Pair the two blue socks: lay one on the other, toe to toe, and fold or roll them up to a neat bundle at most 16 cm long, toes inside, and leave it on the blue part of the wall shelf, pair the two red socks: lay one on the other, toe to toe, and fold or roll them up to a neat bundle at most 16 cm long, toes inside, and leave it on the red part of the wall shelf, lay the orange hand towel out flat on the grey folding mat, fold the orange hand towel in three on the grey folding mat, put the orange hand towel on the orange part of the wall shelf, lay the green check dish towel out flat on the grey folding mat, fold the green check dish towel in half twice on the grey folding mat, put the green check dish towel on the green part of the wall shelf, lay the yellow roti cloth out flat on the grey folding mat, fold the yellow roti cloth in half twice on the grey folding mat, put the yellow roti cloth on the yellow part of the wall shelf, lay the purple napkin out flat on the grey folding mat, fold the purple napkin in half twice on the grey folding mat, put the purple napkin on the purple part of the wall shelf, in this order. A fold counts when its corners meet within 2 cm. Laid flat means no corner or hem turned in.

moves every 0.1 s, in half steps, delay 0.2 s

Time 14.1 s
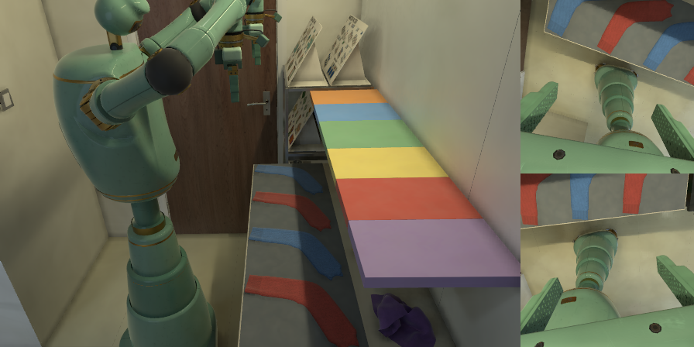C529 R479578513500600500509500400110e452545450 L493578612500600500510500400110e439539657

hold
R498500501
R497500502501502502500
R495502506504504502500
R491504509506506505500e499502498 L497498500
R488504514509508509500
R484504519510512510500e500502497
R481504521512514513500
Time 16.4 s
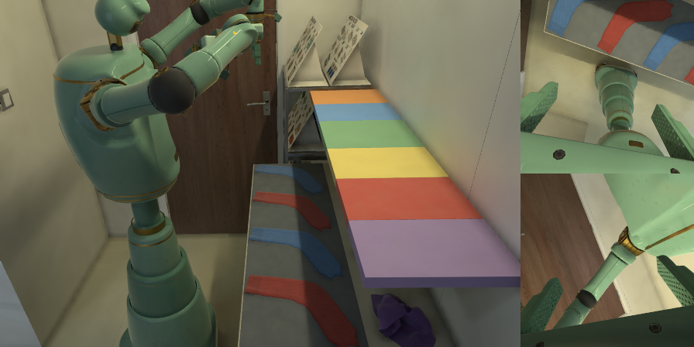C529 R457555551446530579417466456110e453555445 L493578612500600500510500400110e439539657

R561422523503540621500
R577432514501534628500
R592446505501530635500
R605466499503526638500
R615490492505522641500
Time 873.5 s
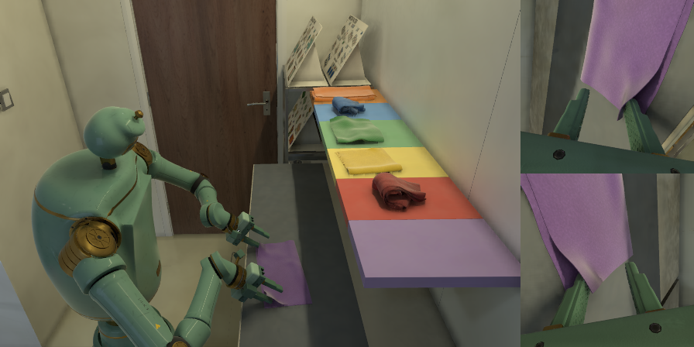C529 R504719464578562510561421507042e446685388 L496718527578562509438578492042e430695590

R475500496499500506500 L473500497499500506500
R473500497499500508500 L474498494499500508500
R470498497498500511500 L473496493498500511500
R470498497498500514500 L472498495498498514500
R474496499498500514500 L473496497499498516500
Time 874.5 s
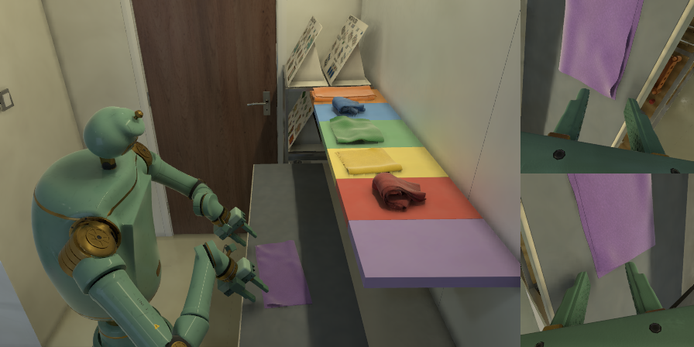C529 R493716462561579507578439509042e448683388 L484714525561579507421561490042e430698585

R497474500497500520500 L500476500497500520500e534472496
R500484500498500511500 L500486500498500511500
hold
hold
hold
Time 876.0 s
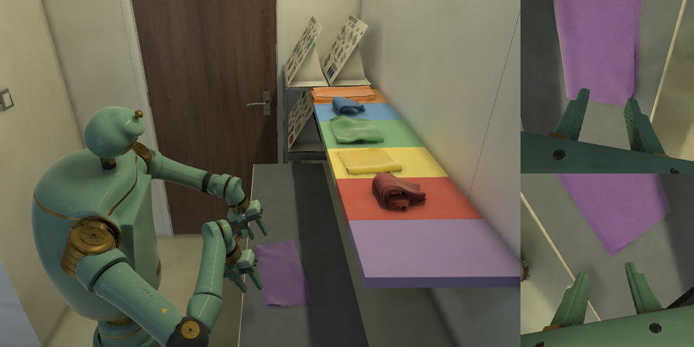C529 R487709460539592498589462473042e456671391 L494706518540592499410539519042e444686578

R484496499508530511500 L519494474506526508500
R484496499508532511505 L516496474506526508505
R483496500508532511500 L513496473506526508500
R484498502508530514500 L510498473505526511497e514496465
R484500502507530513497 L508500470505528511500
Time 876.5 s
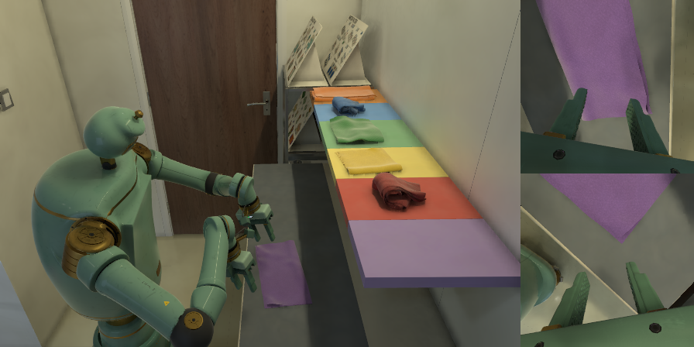C529 R482708460526596495578476442047e459666392 L499705510529596495415528546047e449683571

R485502503507528510500 L507502468507532510500
R483502507507526510500 L505504467508532511500
R483504510507524510500e502502506 L504506465508530511500
R485504513507524510500 L504506465505530511500
R483506514507526510500 L503506463505530511500
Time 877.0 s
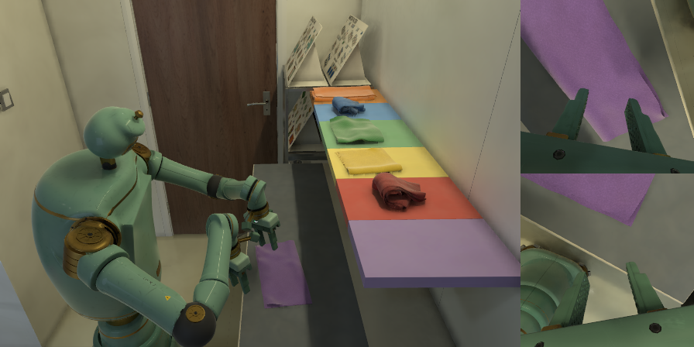C529 R478709462516599496564486424044e460664393 L501706502517598495428516568044e454681560

R484506516506524508500 L502508462507530510500
R486506518506522508500 L500510458507530510500
R487506519506522508500 L500512458507528510500
R488506518506522508500 L500512458506526508500
R490506517507520507500 L498510462505524506500
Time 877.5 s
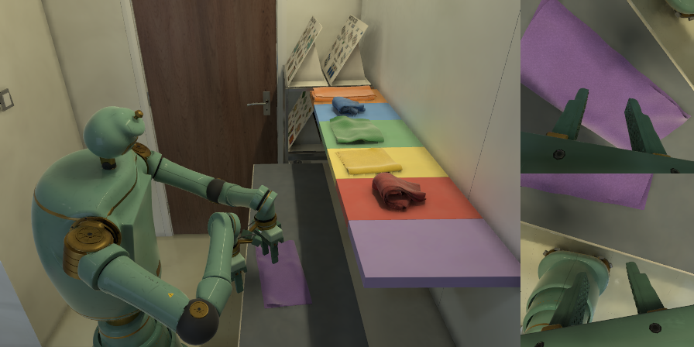C529 R474711467507600499545496411044e462664396 L502709491505600499450504586044e456677546

R490508517506520505500 L496510464504524509500e502482459
R488508518505518506500 L497510465504522509500
R490508517505516506500 L497510468505520506500e502478462
R494504509 L498504480
hold
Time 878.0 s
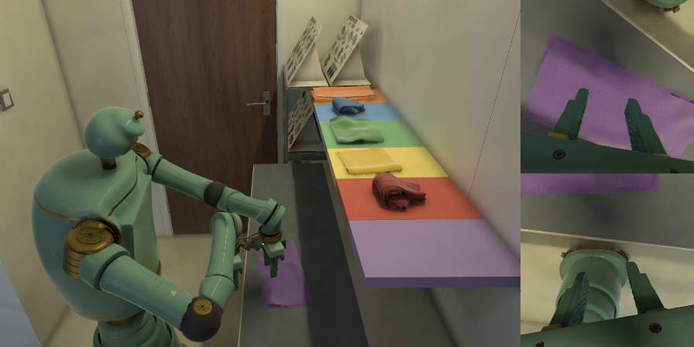C529 R471713471501600503528503404044e462665398 L501713481497600503470496595044e456672533

R498498501500500500500
L498500501
R500500500
B502500499
B505501496
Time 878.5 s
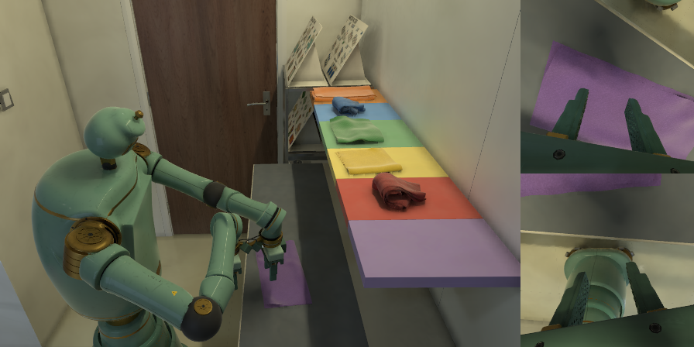C529 R471713472501600504527503404044e462665398 L501713480497600504471496596044e456672533

B508502493
L500500500 B512503491
B515504489
B517504487
B519504486
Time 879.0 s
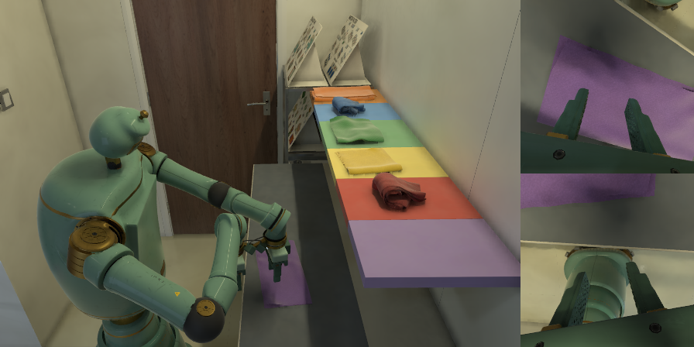C529 R477713470501600504524503403044e465666397 L507713477497600504474496597044e463672532

B521504484
B523505483
B523505483
B523505483
B523505483
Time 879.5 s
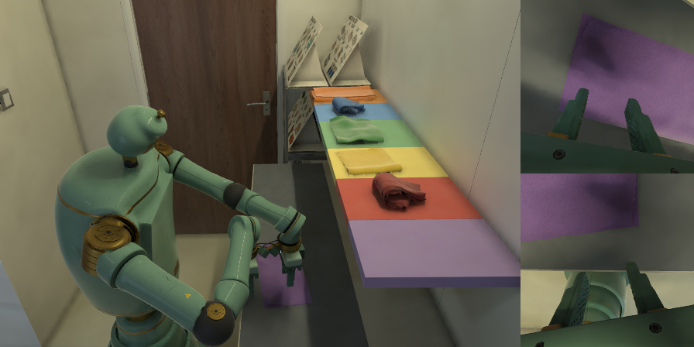C529 R486713467501600504518503402044e471666395 L517713473497600504480496598044e477672529

B522505484
B520504486
B517504487
B514503489
B512503491
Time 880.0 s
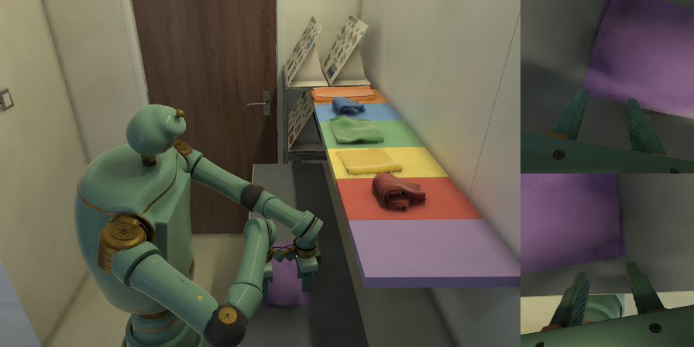C529 R497714463501600504512503401044e476666392 L528713467497600504486496599044e490672526

B509502493
B505501496
hold
hold
hold
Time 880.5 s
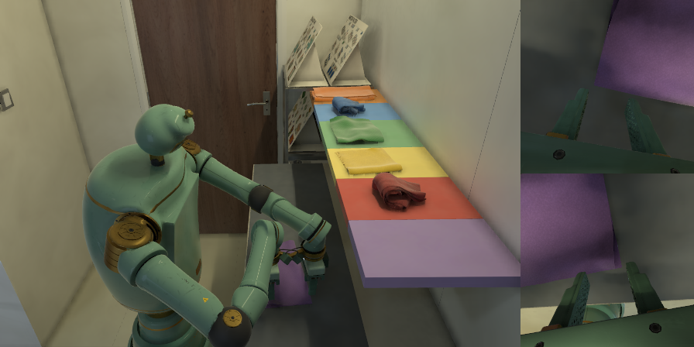C529 R499713462501600504510503401044e478666391 L530713465497600504488496599044e495672525

hold
R499510498 L497512500
R498520497 L493522497
R497524495 L493526497
R498524497 L497526500
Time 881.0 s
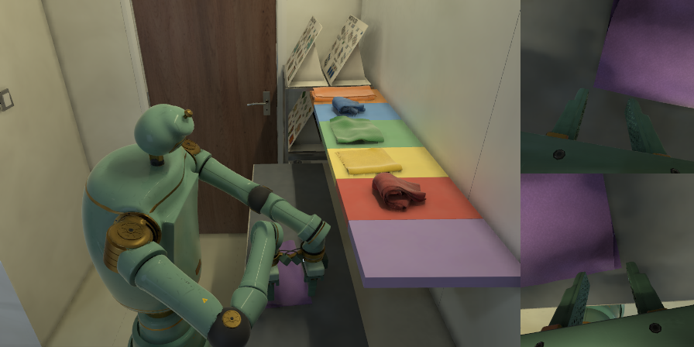C529 R499716462501600503510503401044e478667391 L530716465497600504488496599044e494673525

R497524500 L500524500
R497524500 L502522499
R496526501 L500524500
R497524500 L498524501
R498514501 L498514501
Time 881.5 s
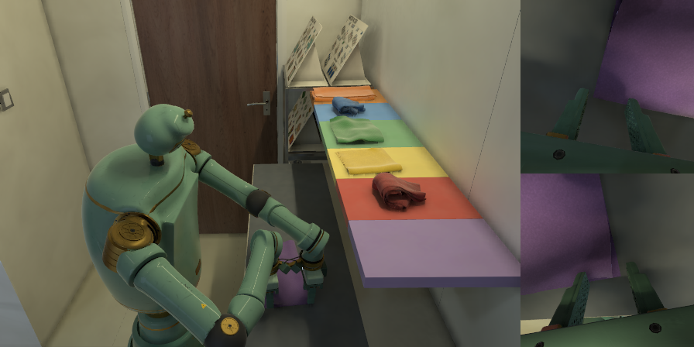C529 R499723461501600503510503401044e475672391 L530723464497600504488496599044e493676524

hold
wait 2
R500500500 L500500500
R500502500 L500504500
R500504500 L500506500
R498506501 L498506501
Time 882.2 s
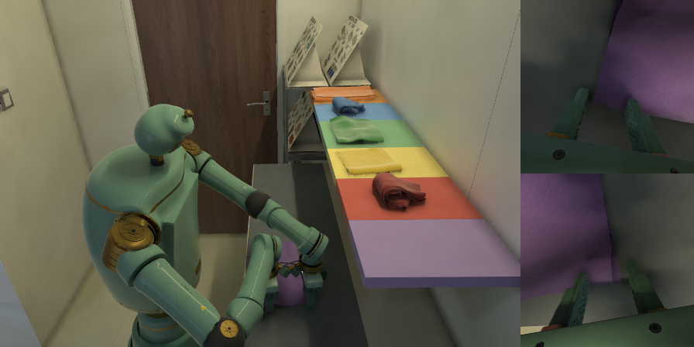C529 R499725462501600503510503401044e475673391 L530725465497600504488496599044e492677524

R498506501 L498506501
R498506501 L498506501
L498506501
R498506501
R498506501501500502494 L500508503500500500495
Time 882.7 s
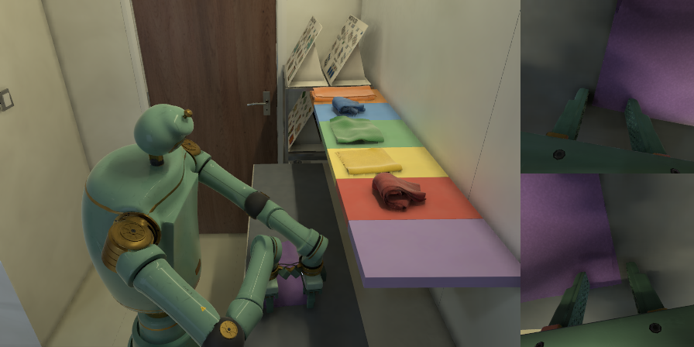C529 R499726462501600503510503401044e475674391 L530726465498600504488496599044e492678524

R498506504 L498506504
R497506507 L497506507503500500494
R499504508500500500495 L499506508
R497504510 L500506510501500502494
R499504508502500499494 L498506511
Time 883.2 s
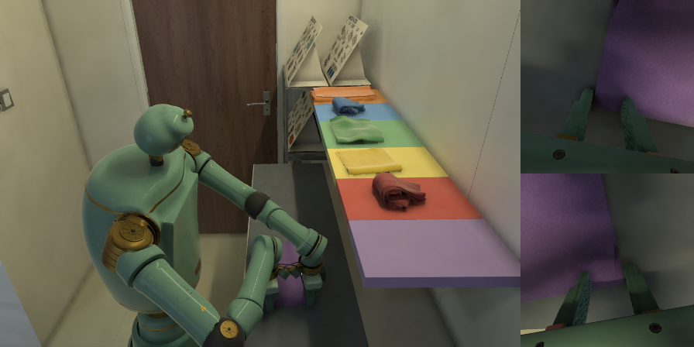C529 R499726462501600503510503401033e475674392 L529726465499600504488496599033e492678525

R499504508 L499506508501500502494
R497506507500498500494 L499506508
R497504507 L499506508500500500494
R497506507498500501494 L500506510
R499506506 L499506508500500500495
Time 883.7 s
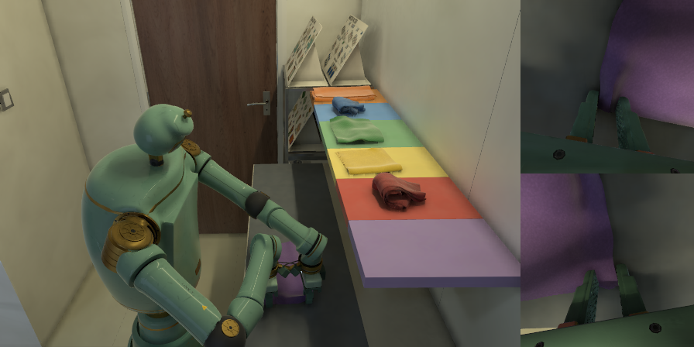C529 R498726464501600504511504401023e476674393 L529726467498600504488496599016e492679527

R499504506500500500494 L499506508
R497504507 L500506507501500502497
R497506507500500500496 L501506509
R497506507 L500506507502500499497
R497506507501500502497 L500506510
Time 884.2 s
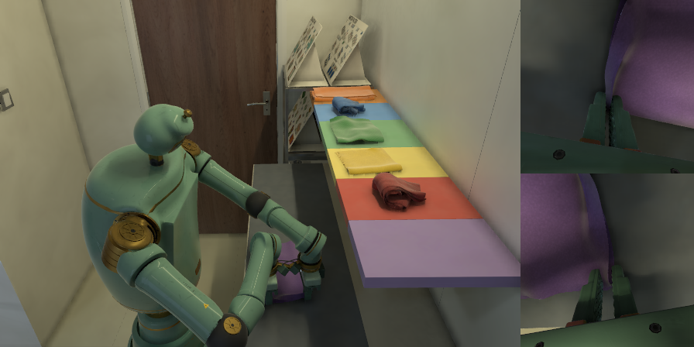C529 R498726465502600504511504401009e477674394 L529726468497600504488496599006e493680528

R497504507
hold
hold
R497506500498500501497 L501506504500500500504
hold
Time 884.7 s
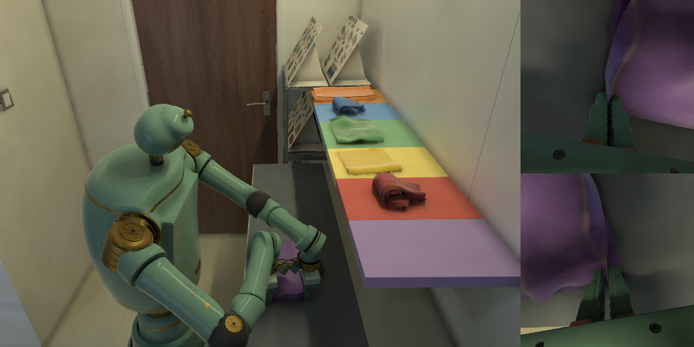C529 R498726466501600504510504401007e477674395 L529726469498600504488496599003e493680529

L502504503
hold
hold
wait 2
R497494502497500500500 L502494503499498498500
R498480504494500499500 L502482503496498498500
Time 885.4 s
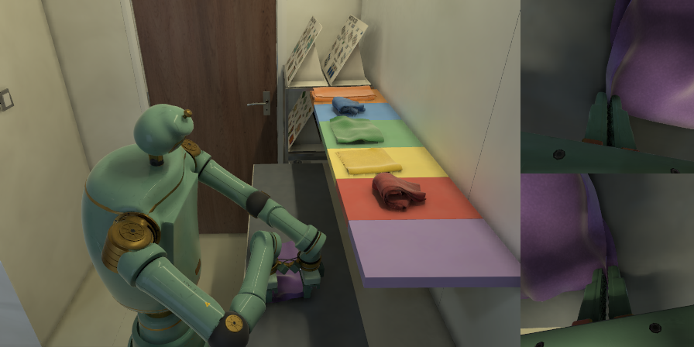C529 R498726466501600504510503401005e477674395 L529726469497600504488496599003e493680529

R497470507491500501497 L502470506490500497500
R494466509488500501500 L501462509489500498500
R492466513487500499500 L499462513489500498500
R492466516487498499504 L499462516489498498500
R492464520487500499500 L498464521486498498500
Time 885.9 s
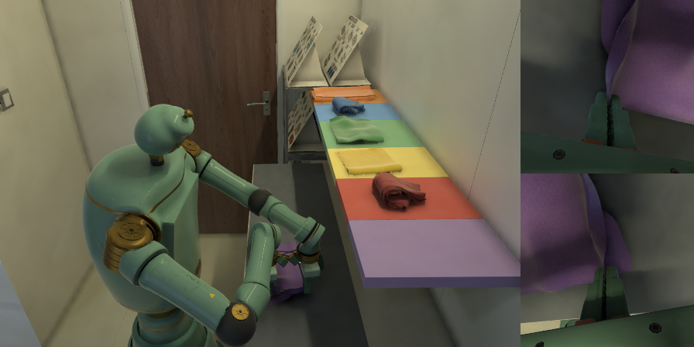C529 R498720468502600496510496401002e483666400 L529720471499600497488503599003e495680536

R495466523486500501500 L498466524486500498500
R494470526487500502500 L497470527489500498500
R495474528490500500500 L497474527490500500500
R497480527490500500500 L499478526490500500500
R496484522493500500500e512482538 L500484524492500499500
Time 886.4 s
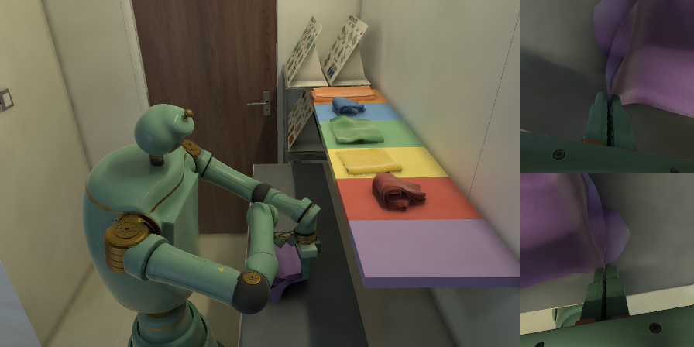C529 R497710475503599483510483402002e491653411 L528710477501599484488516598003e497681547

R498490514496500501500 L502492516494498499500
L501496504
R497500500500500500500
L500498500
hold
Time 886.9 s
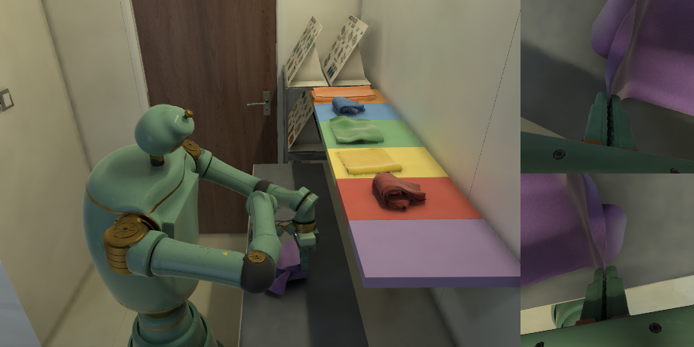C529 R497708478503598479510479403002e492651417 L528708480501598480487520597003e497682552

hold
hold
hold
hold
hold
B500501500
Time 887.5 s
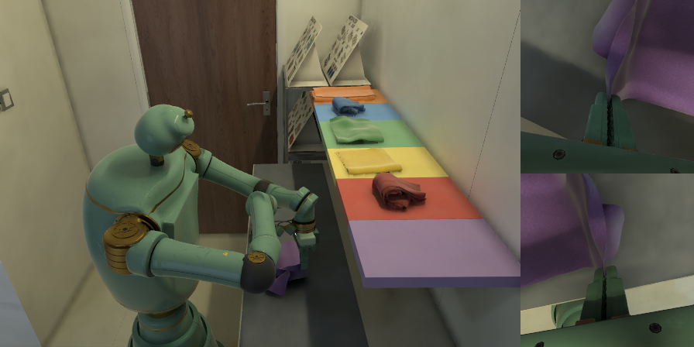C529 R497708478504598479510479403002e492651417 L527708480501598480487520597003e497682552

B499507500
B496517499
B494527499
B492536499
B490542499
B490546499
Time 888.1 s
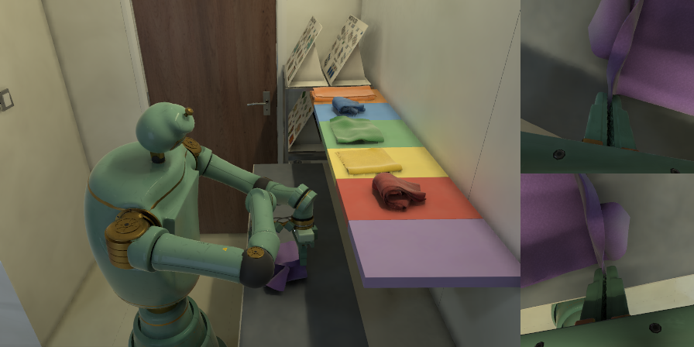C529 R496708487504598479510479403002e491651428 L526708489501598480488520597003e495682563

R497498502 B490546499
B490544499
B491538499
B493530499
B496521499
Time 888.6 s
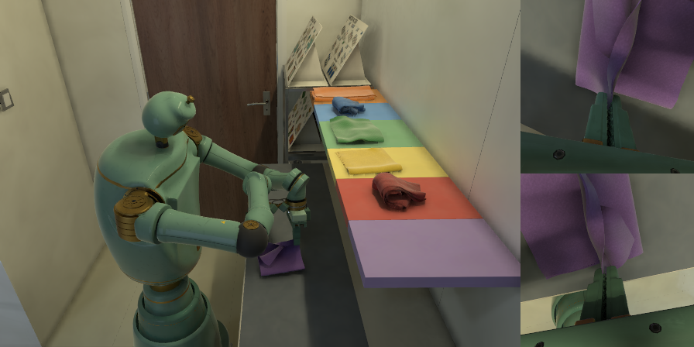C529 R493708513503598479509479403002e488651452 L523708516501598480488520597003e493682587

hold
hold
hold
hold
hold
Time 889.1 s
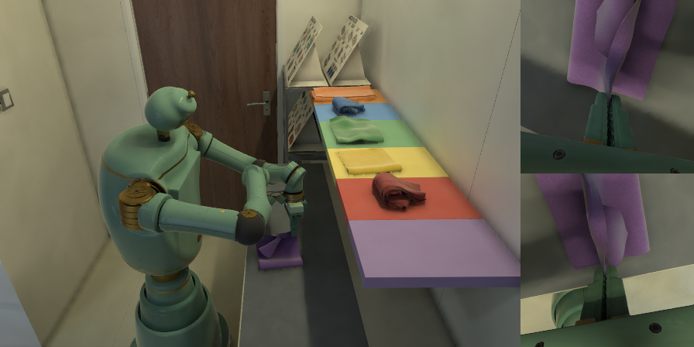C529 R492708518503598479509479403002e487651457 L523708520500598480488520597003e492682592

hold
hold
hold
hold
L498498501500500500500
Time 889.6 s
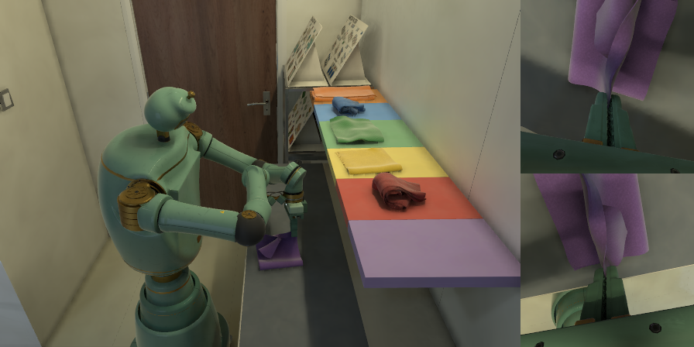C529 R492708518503598479509479403002e487651457 L522708521501598480488520597003e492682592

hold
hold
hold
hold
L500500500
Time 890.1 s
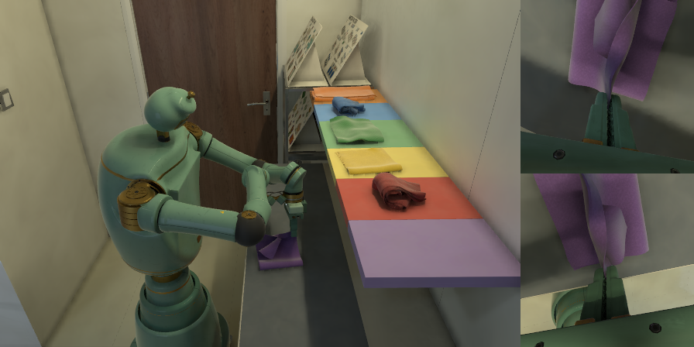C529 R492708518503598479509479403002e487651457 L522708521500598480488520597003e492682592

hold
hold
hold
R501506502494500499500 L502504503494500499500
R503512505486500498500 L505510506486500498500
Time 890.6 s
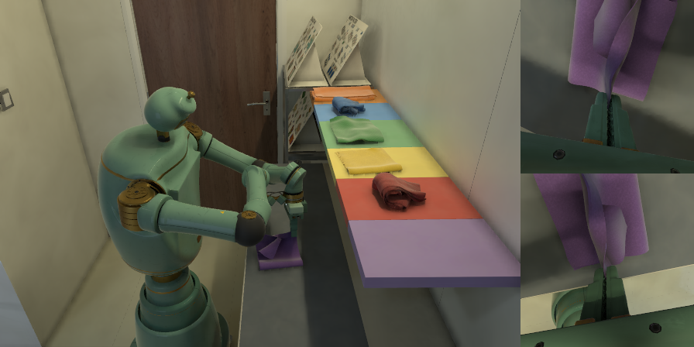C529 R492708518503598479509479403002e487651457 L522708521500598479488521597003e492682592

R502516506483500497500 L504516509483500497500
R502518506482500498500 L503518510483498497500
R501520504482498498500 L503518508480498497500
R499520508480500497500 L503518508479500498500
R497520507478500496500 L500520507479500498500
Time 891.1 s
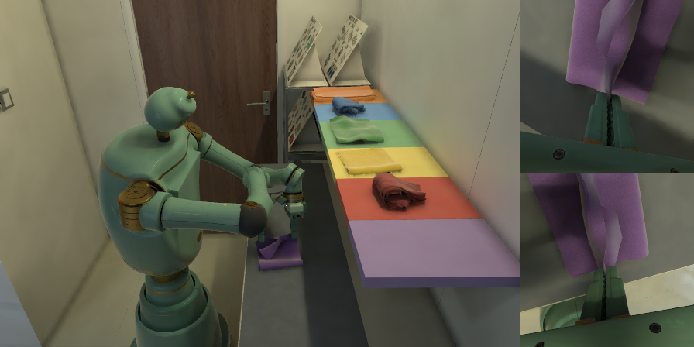C529 R493714520505593463509463408002e489649467 L523713523502593463488537592003e486692598

R499518506479500498500 L499518506479500495500
R498516504482500498500 L499516506480500497500
R498512504484500499500 L498514504484498499500
R498506501490500500500 L497508502492498499500
hold
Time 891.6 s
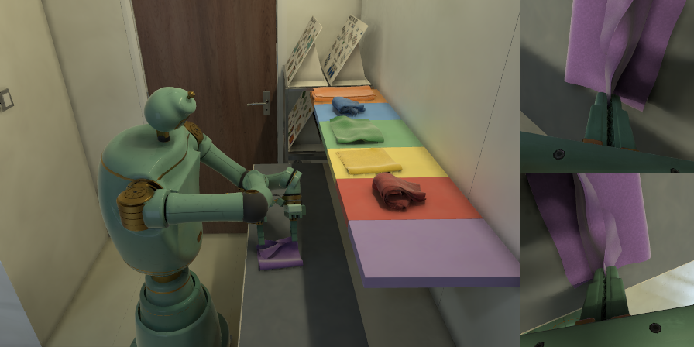C529 R493718521507585448508448415002e489648481 L523718524504586449489551585003e477701603

hold
hold
hold
R497502512497500500500e499508516 L498500504497500500500
R496504522494500499500 L497502510494500499500
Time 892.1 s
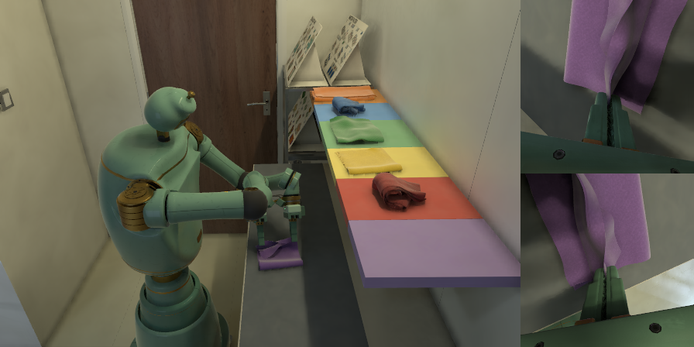C529 R493718521507585447508447416002e489648482 L523718525504585448489552585003e477702603

R496504525492500499500 L498504511492500499500e481514508
R496502522492500499500 L500504510490500500500
R496504518492500499500 L497504507492500499500
R498504514492500499500 L498504504490500497500
R497506510492500499500 L500506500489500498500
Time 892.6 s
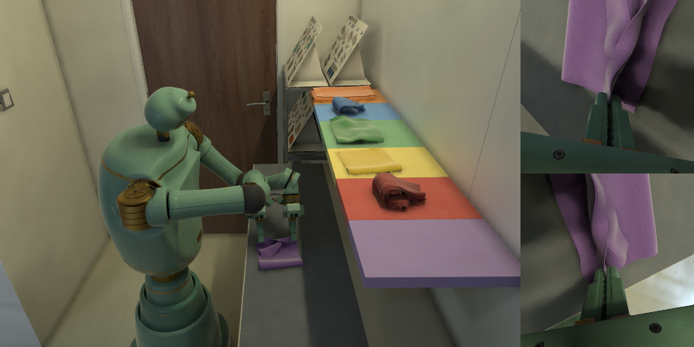C529 R493720527508580440508440421002e487648492 L523719527505581441490559580003e473705606

R496506505492500499500 L500506500490498500500
R497506502492500499500 L500506497492498499500
R499506498492500499500 L500506497492500499500
R500506493493500500500 L501506492492500499500
R499506488493500500500 L499506488493500497500
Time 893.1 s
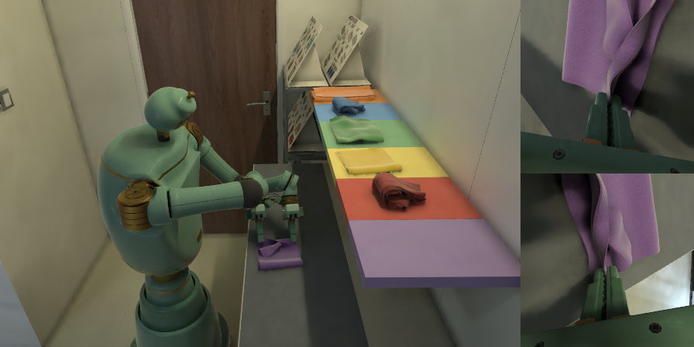C529 R493721528509575434507434425002e485649498 L523721527505576435490565575003e468708606

R497504490 L499504491
L500500497
hold
hold
hold
R499500496 L500498497
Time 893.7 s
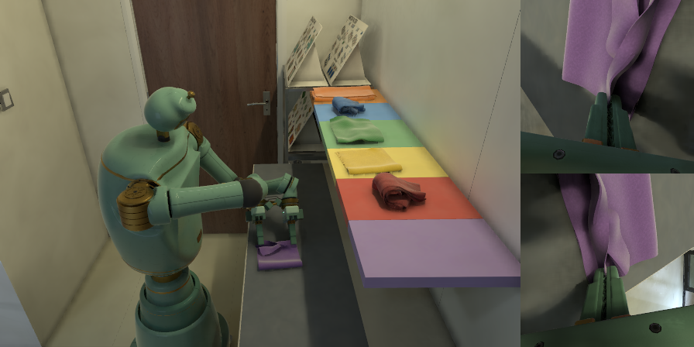C529 R493722526509573432507431428002e485649499 L523722525506574433491568573003e467709605

R499498491 L501498494
R499498488 L501498492
R499498488 L502498489
R499498491 L502498489
R499500491 L501498492
R499500491 L501498492
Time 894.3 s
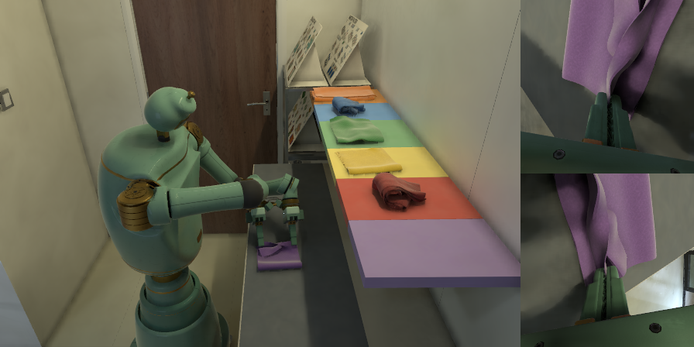C529 R493722523509573432507432427002e486649496 L523722523506574433491568573003e468709604

R499498491 L500496493
R498498494e501504492 L499498496500498500500
hold
hold
hold
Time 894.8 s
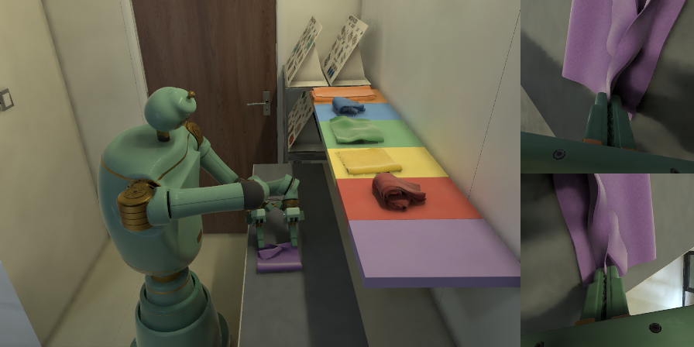C529 R493722522509573432507432427002e487649494 L523721522506574433490568573003e468708602

hold
R498500501506500501514 L500502500
R498500504508500501507 L500506500
R501502504510500500500 L498508501
R502502506513500501505 L498508501
R500502507518500502500
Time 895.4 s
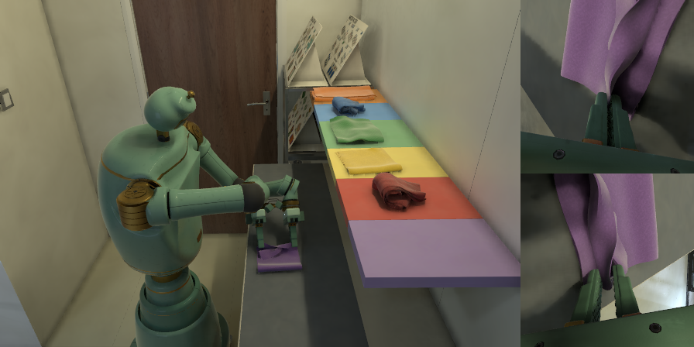C529 R493722522509577436507436424007e487650492 L523723522506574433490568573003e468709602

R499502508524500502508
R497502510527500503500
R497502510527500503500e503528449
R500500510527500503500 Le497504495
R500500510527500503500
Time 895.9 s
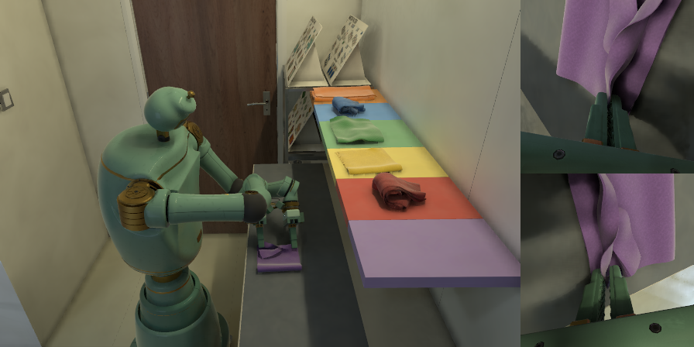C529 R493723525507588453509452413010e488654480 L523723522506574433490568573003e467709602

R497502510527500503500
R495502511525500504500
R499500516521500502500
R498500518516500501500
R497500520514500502500
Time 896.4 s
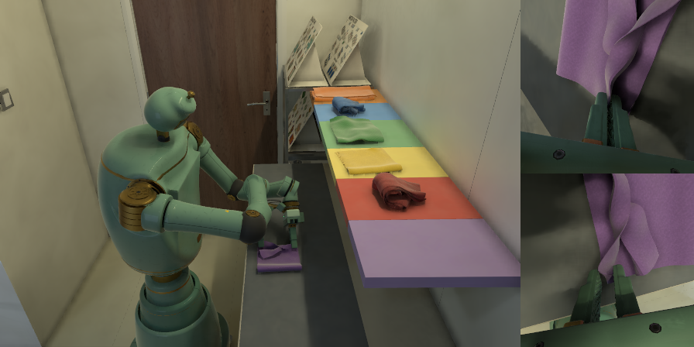C529 R493723528504597476510475404015e487661469 L523723522506574433490568573003e467709602

R497498517513500501500
R499490508510500500500
R498478501510500500500e497504482
R499472498510500500500
R501472494508500501496
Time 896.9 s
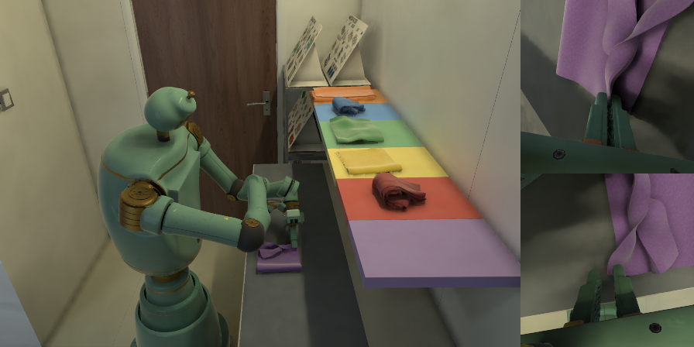C529 R492721532503599489510488401015e486664465 L523723522506574433490568573003e467709602

R504478482508500501500
R507486468506500501500
R505490462506500501500
R505490459506500501500
R507490458506500501500
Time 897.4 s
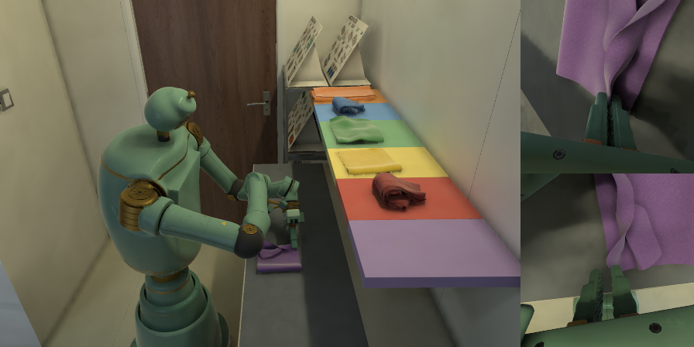C529 R494716526502600495510495401011e484663456 L523723522506574433490568573003e467709602

R508490463506500501503
R505494477
R503498493500500500494
hold
R498498501
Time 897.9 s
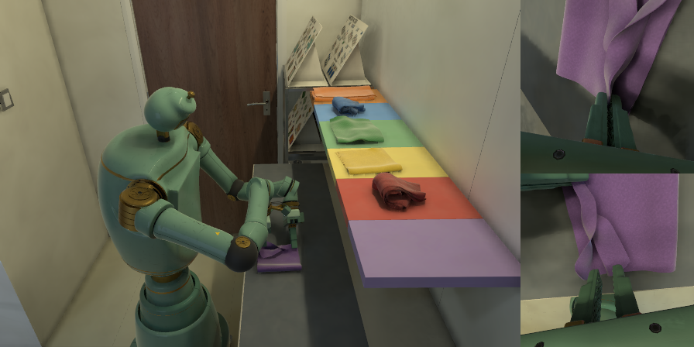C529 R495714518502600500510500401014e481663447 L523723522506574433490568573003e467709602

hold
hold
hold
R501502487e492510489 L498502501
R500502473
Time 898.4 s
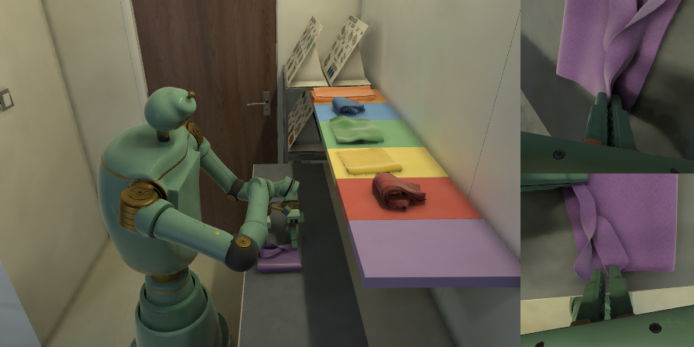C529 R495714518502600500510499401007e482663447 L523723522506574433490568573003e467709602

R501504467501500502500 L500502500
R501506467503500500500 L500502500
R502506469 L500502500
R502506472 L497504500
R501512474
